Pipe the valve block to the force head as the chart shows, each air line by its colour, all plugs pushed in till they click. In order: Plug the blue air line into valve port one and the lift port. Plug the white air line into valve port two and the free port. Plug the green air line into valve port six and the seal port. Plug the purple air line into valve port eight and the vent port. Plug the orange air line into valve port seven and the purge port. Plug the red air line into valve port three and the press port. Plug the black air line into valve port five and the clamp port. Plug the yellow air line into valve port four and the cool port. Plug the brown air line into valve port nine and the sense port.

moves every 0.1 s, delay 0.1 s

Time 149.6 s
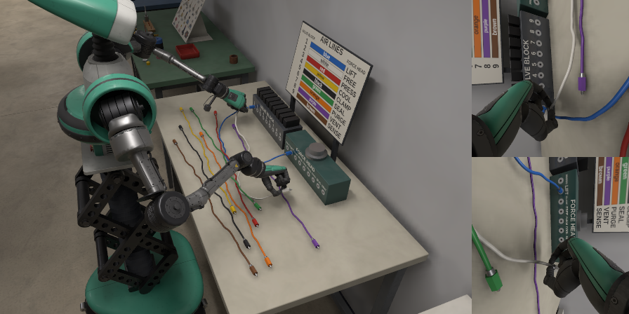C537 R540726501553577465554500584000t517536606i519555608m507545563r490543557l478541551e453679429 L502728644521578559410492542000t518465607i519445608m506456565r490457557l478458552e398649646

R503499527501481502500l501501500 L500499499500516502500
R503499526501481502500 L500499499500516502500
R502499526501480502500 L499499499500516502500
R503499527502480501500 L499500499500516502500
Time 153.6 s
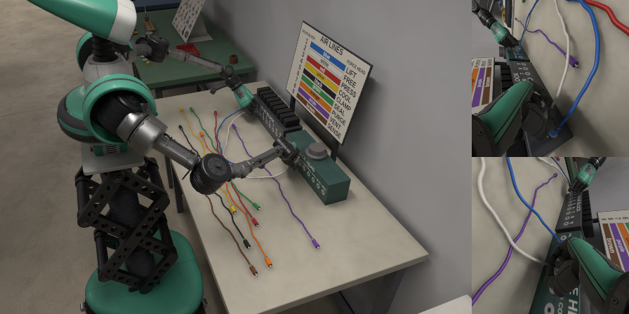C537 R554730544551585512477500597000t518537606i519555608m507545563r490543556l478542551e480671458 L515731645549582530469485594000t519465606i520444608m506455563r490457556l478458551e413651640

hold
R502500501500500499500t500504499i500496498 L504500503
R505499502500500498500t500503499 L506500504
R509498503500500498500m500500501l501499501 L509499505
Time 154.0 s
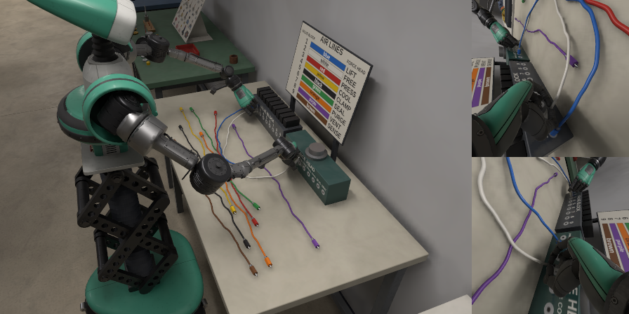C537 R555730544552585512477500597000t518537606i520554608m507545563r490543556l478542551e480671458 L515732645549582530469485594000t519465606i520444608m506455563r490457556l478458551e414652639

R512498503501500497500t500504498r500500501 L511498506
R513498503t500505498i500495497 L513498507
R513498503500500499500t500506497i500494497r499500500l500501500 L512499508
R512498502t501507497m500500499 L511499507
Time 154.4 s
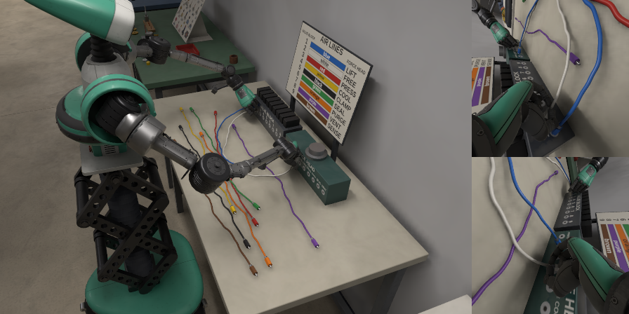C537 R556730544555582513476501597000t518537606i519554608m507545564r490543557l480541550e480672459 L517732646549582529470485594000t519465606i520444608m506455563r490457556l478458551e417653638

R511498502500501501500i502493496
R507498502t501508496i502492496l499500501 L507499505
R503498501r500500499 L503499503
R498500500t500508496 L500500501
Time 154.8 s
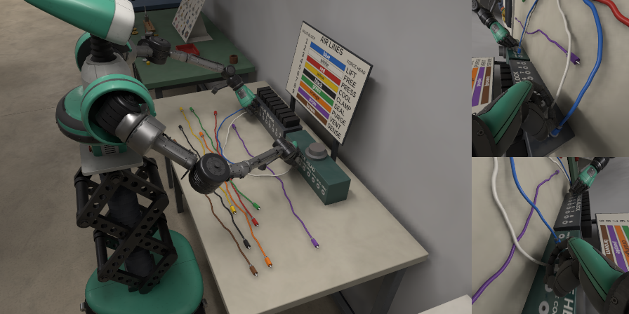C537 R556729545556581514476500597000t518537606i521553608m507545563r490543556l479542550e479672458 L517732645549582530469485594000t520465606i520444608m506455563r490457556l478458551e416653638

R495501499t500509496 L497501499e495495504
R495501499 L497500499
Ri500492495 Lt499493497i500508496
Rt500506497i499494497 Lt499495498i500506497
